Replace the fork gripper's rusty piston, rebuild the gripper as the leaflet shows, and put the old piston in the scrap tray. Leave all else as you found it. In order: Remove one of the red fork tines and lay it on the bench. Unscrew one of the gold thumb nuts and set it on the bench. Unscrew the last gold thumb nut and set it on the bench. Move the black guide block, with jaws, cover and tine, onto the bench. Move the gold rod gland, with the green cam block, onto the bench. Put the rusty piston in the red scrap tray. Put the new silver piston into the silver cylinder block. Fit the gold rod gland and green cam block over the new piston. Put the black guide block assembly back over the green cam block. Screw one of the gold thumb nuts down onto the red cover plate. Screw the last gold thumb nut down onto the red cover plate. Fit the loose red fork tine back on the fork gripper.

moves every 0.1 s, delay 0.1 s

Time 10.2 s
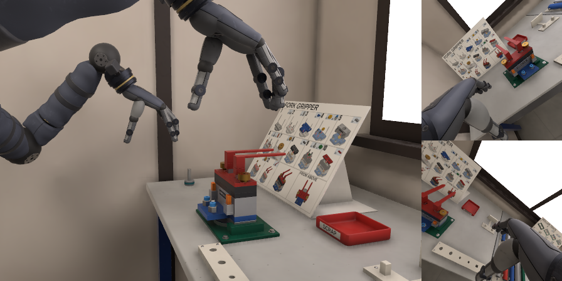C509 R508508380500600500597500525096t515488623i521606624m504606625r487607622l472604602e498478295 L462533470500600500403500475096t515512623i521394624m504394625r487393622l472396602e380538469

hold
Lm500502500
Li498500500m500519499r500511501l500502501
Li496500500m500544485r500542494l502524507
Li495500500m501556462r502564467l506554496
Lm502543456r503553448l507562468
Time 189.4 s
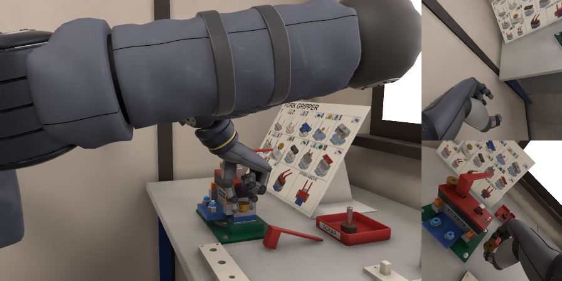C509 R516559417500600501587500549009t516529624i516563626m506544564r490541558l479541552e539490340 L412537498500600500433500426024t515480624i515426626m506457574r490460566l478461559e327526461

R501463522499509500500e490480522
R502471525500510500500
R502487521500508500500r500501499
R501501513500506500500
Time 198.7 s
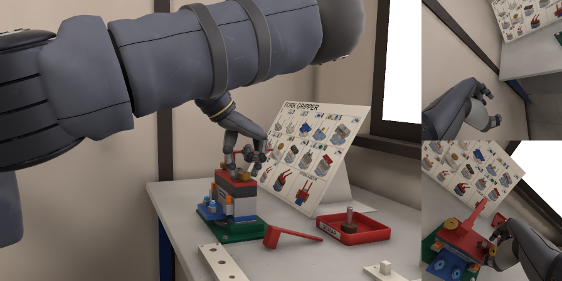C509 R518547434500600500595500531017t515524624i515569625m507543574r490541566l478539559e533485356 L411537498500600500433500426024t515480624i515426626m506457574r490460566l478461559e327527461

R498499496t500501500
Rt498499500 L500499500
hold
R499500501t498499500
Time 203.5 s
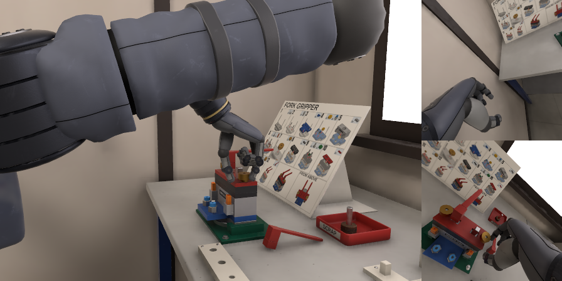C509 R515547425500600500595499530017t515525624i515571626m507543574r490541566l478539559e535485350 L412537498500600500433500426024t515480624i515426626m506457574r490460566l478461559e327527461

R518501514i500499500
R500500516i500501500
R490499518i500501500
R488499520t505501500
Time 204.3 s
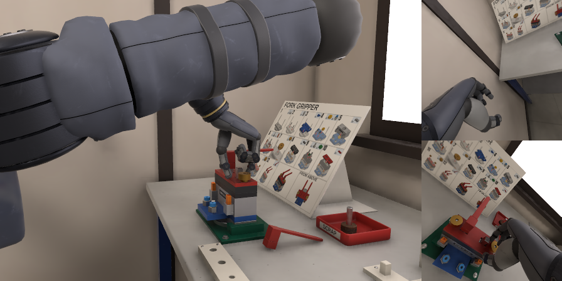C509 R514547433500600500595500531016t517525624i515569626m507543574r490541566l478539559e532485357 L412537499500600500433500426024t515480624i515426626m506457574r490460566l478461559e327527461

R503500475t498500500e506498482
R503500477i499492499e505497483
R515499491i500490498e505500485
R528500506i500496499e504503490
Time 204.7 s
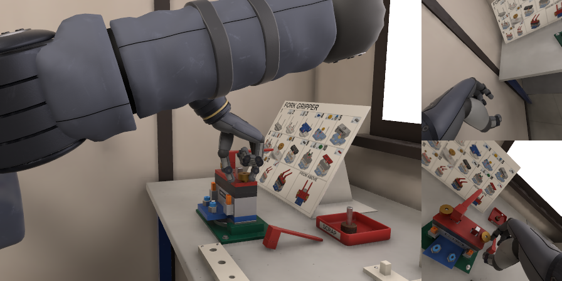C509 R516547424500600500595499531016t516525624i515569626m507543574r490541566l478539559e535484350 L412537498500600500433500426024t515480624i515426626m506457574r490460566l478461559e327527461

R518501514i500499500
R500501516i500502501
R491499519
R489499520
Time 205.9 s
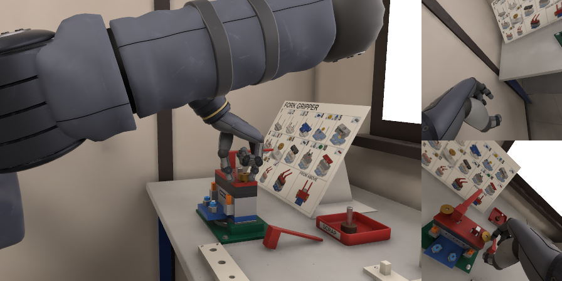C509 R515547424500600500595499531016t515525625i515569625m507543574r490541566l478539559e535484351 L412537498500600500433500426024t515480624i515426626m506457574r490460566l478461559e327527461

R511501508i500500501
R505500503i500501501 L501500500
Ri500501500
hold
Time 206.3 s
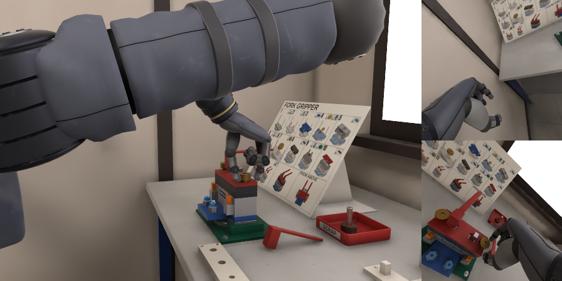C509 R519547427500600500595500530016t515525625i515568626m507543574r490541566l478539559e535484350 L412537498500600500433500426024t515480624i515426626m506457574r490460566l478461559e327527461

hold
hold
hold
hold
R510500499
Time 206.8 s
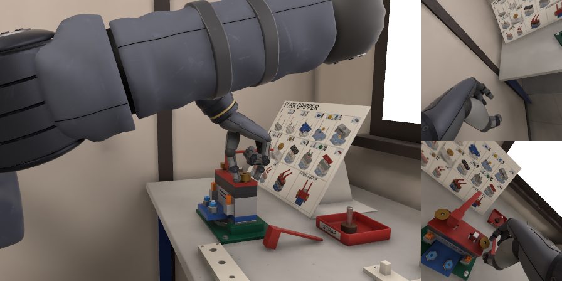C509 R519547427500600500595500530016t515525625i515568625m507543574r490541566l478539559e535484350 L412537498500600500433500426024t515480624i515426626m506457574r490460566l478461559e327527461

R517500500
R509500506
R496500513
R490500518
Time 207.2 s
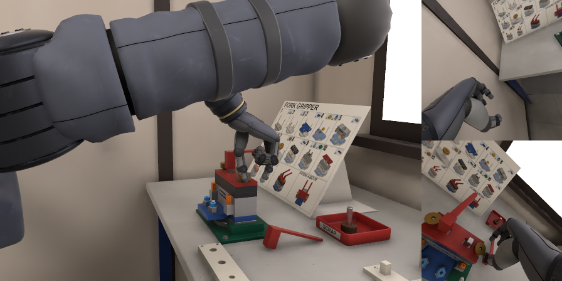C509 R523547427500600500595500530016t515525625i515568625m507543574r490541566l478539559e536485349 L412537498500600500433500426024t515480624i515426626m506457574r490460566l478461559e327527461

R488500520
R483500512t510503500
R480500500t510507499e495495509 L500501502
R487500487t504504499e500495497 L500500500
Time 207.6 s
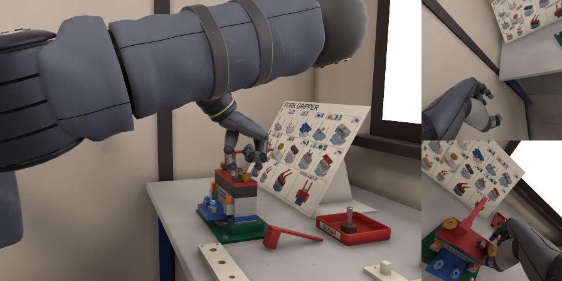C509 R517547433500600500595500531018t513522625i515568625m507543574r490541566l478539559e533485356 L412537498500600500433500426024t515480624i515426626m506457574r490460566l478461559e327527461

R499499480t500501500e505498486
R503500476t498500500e507500481
R503500477t498499500i499492499
R516500491i500491499
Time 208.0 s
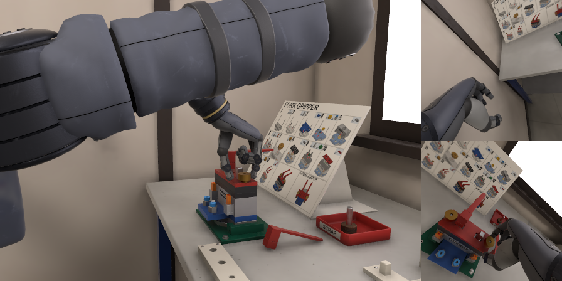C509 R515547427501600500595499531019t516525624i515575626m507543574r490541566l478539559e534484352 L412537499500600500433500426024t515480624i515426626m506457574r490460566l478461559e327527461

R528500506i500496500
R518501514i500499500
R500500516i500501500
R491499518
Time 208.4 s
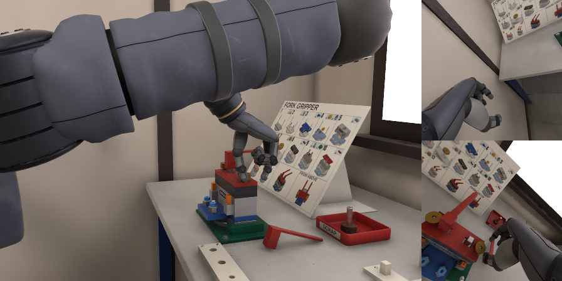C509 R523547427500600500595500530015t515525624i515567625m507543574r490541566l478539559e536485349 L412537498500600500433500426024t515480624i515426626m506457574r490460566l478461559e327527461

R488499520i500501500
R482499513t511501501e492495517
R477499503t516503501
R486500490
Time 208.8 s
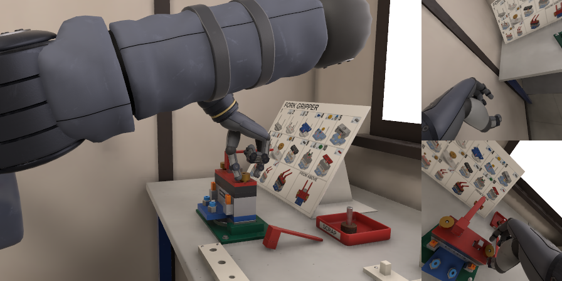C509 R518547433500600500595500531019t509522624i515568625m507543574r490541566l478539559e533485356 L412537498500600500433500426024t515480624i515426626m506457574r490460566l478461559e327527461

R498500481t501501500
R503501475t498500500
R504501475t497500500i499493499
R516500490i500491499 L500499499
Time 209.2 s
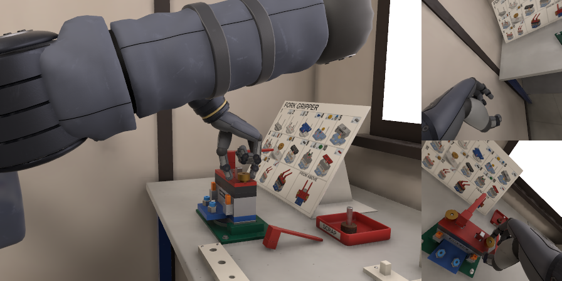C509 R515547427501600500595499531019t517525624i515575626m507543574r490541566l478539559e534484352 L412537499500600500433500426024t515480624i515426626m506457574r490460566l478461559e327527461

R528499507i500497499
R518501515i500499500
R500501516i500501500e495497514
R491499518
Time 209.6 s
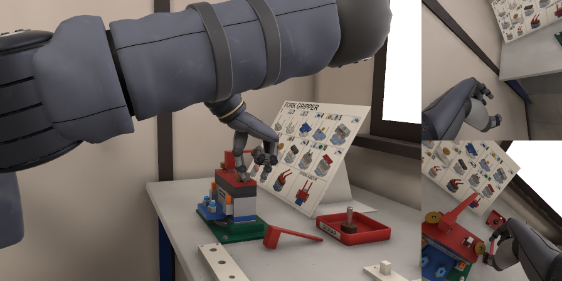C509 R523547427500600500595500530015t514525624i515567625m507543574r490541566l478539559e536486349 L412537498500600500433500426024t515480624i515426626m506457574r490460566l478461559e327527461

R489499520i500501500
R487499514t512501501 L499501501
R488499504t515505501 L499501502
R493500498t511506500
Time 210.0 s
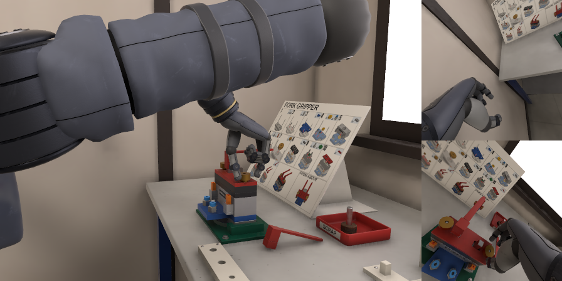C509 R519547433500600500595500531020t510520624i515568625m507543574r490541566l478539559e533485355 L412537498500600500433500426024t515480624i515426626m506457574r490460566l478461559e327527461

Rt502502500
Rt497500500 L501499499
R500500499
Rt497499500
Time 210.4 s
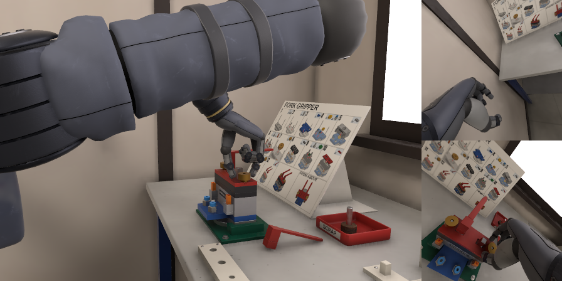C509 R517547433500600500595500530015t519526625i515568625m507543574r490541566l478539559e533485356 L411537498500600500433500426024t515480624i515426626m506457574r490460566l478461559e327527461

hold
hold
R500491500
R500483500
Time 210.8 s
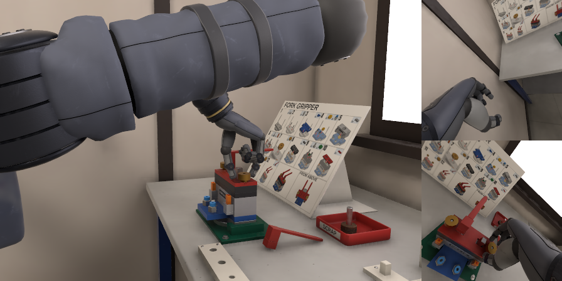C509 R517547432500600500595500530016t515525625i515568625m507543574r490541566l478539559e533485356 L412537498500600500433500426024t515480624i515426626m506457574r490460566l478461559e327527461

R502484498500495500500
R503490495500489500500i500501500
R505497492500485500500e507498478
R506502491500483500500t500499500
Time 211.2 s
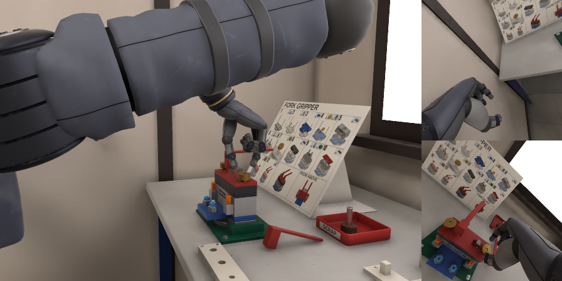C509 R517541432500600500593500538016t515525625i515569625m507543574r490541566l478539559e534483352 L412537498500600500433500426024t515480624i515426626m506457574r490460566l478461559e327527461

R506504492500482500500
R505505492500482500500i500501500
R505506492500482500500t500499500
R506506492500482501500
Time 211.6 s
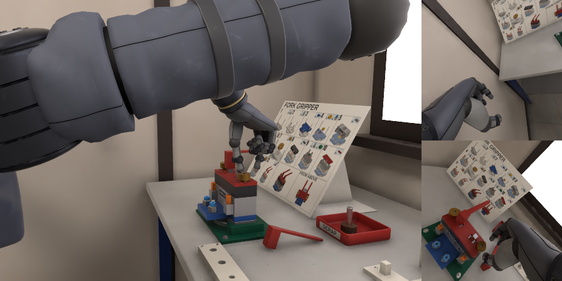C509 R520542428501600500579499561017t515524625i515569625m507543574r490541566l478539559e537485341 L412537498500600500433500426024t515480624i515426626m506457574r490460566l478461559e327526461

R506506491500482501500
R506506491501482500500t500499500i500501500
R505507492501482500500
R505508492500482500500t500499500e501505479
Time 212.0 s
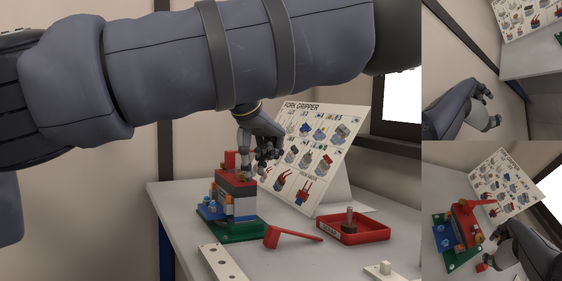C509 R523545424500600500559500580018t515523624i515570625m507543574r490541566l478539559e540489330 L412537498500600500433500426024t515480624i515426626m506457574r490460566l478461559e327526461

R506509492500482500500t500499500
R506510491500482500500t500499500i500501500
R505513491500482501500t500499500
R506515492500482501500t500499500
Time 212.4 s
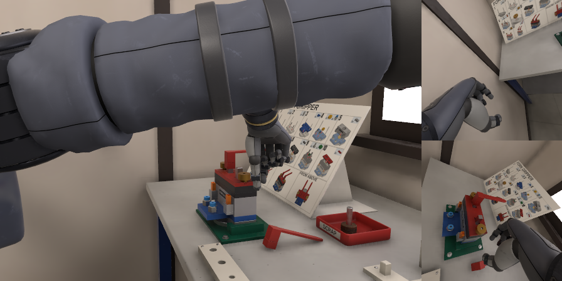C509 R525549421501600500535500594020t515523624i515571625m507543574r490541566l478539559e540492321 L412537498500600500433500426024t515480624i515426626m506457574r490460566l478461559e327527461

R506516492500482500500
R506516491500481500500t500499500i500501500
R506515491500482500500t500499500
R505515492500482500500
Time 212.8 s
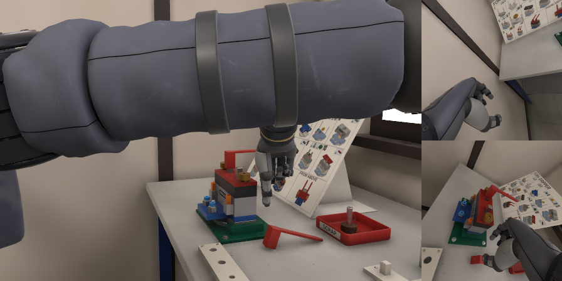C509 R527555418500600500511500599021t515522624i515572625m507543574r490541566l478539559e540497315 L412537498500600500433500426024t515480624i515426626m506457574r490460566l478461559e327527461

R506515492500482500500t500499500
R506513493500483500500
R504510495500487500500
R502507496500492500500
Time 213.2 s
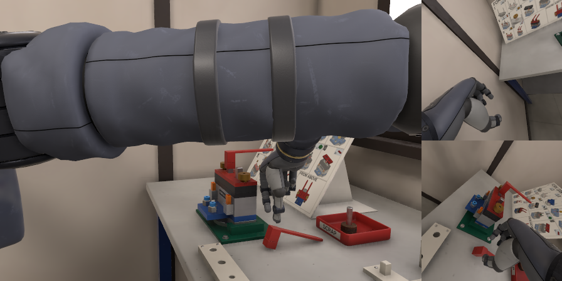C509 R530562414500600500481500598022t515521624i515573625m507543574r490541566l478539559e540500312 L412537498500600500433500426024t515480624i515426626m506457574r490460566l478461559e327527461

R501503498500496500500
hold
hold
hold
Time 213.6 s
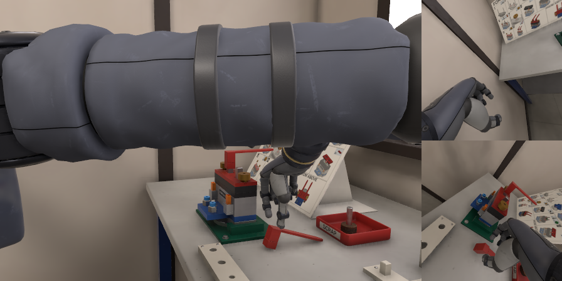C509 R531564413500600500474500596022t515521624i515573625m507543574r490541566l478539559e540502312 L412537498500600500433500426024t515480624i515426626m506457574r490460566l478461559e327527461

hold
R500507499e500498500
R499514498500500499500t500505500i499497500
R499516498i499496500
R500515499t500505500i500496500
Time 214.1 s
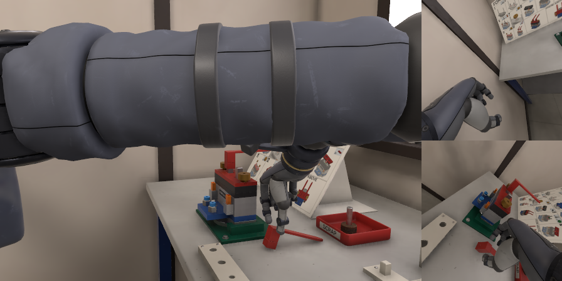C509 R530568412500600500474500596020t515523624i515571625m507543574r490541566l478539559e540501313 L412537498500600500433500426024t515480624i515426626m506457574r490460566l478461559e327526461

R500509500t500505500i500495500
Rt500504500i500495500
R500500500t500504500i500495500
Rt500504500i500495500
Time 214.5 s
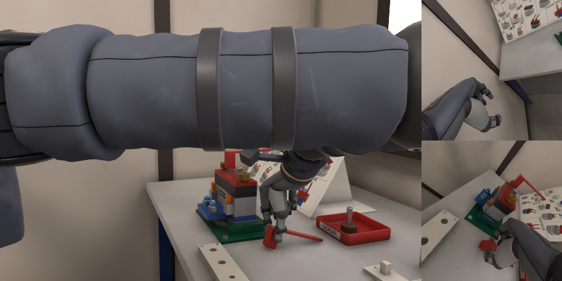C509 R530571412501600500474500596011t515528624i515566625m507543574r490541566l478539559e540503313 L412537498500600500433500426024t515480624i515426626m506457574r490460566l478461559e327526461

Rt500504500i501495500
Rt500504500i501495500
Rt500506498i501493498
Rt502519493i503481492m500500498r500500498l501501498
